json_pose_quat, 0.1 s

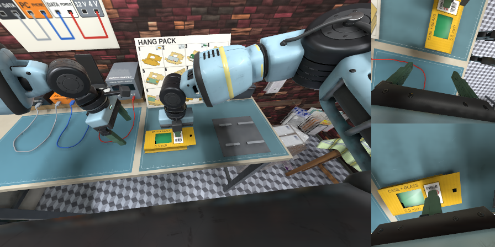R 463 -5 35, 0 0 -100, 0 -100 0, 0. L 464 181 91, 0 -21 -98, -100 0 0, 97. Base. Head -6 52. Camera 186 -8 451, 61 -7 -79, -11 -99 0
{"right": {"position": [0.463, -0.005, 0.035], "rotation": [0.001, -1.000, 0.001, -0.001], "gripper": 0.000}, "left": {"position": [0.464, 0.181, 0.091], "rotation": [0.074, 0.704, -0.702, 0.073], "gripper": 0.097}, "base": [0.000, 0.000, 0.000], "head": [-0.106, 0.906]}

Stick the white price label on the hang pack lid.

{"right": {"position": [0.473, -0.005, 0.034]}, "left": {"position": [0.464, 0.182, 0.091]}}
